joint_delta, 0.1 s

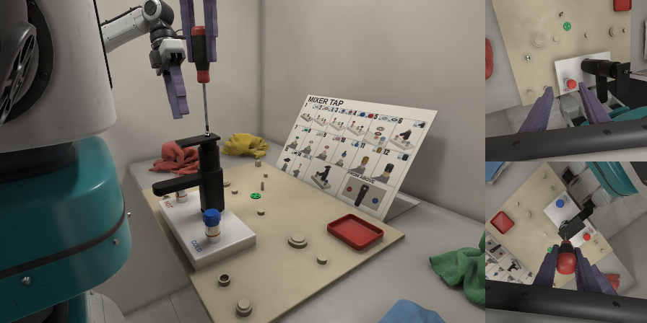R joints 149 -8 -112 76 -26 85 26, 333 99 395, 1 1 -100, -67 75 0, 29. L joints 92 81 -70 124 116 -93 48, 332 267 261, 0 -34 -94, 0 -94 34, 50. Torso joints 358. Base. Camera 117 -397 382, 49 79 -36, 85 -53 -2

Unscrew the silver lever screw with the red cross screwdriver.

R498500499506498494502472 L500500500499500500500500 B500500500
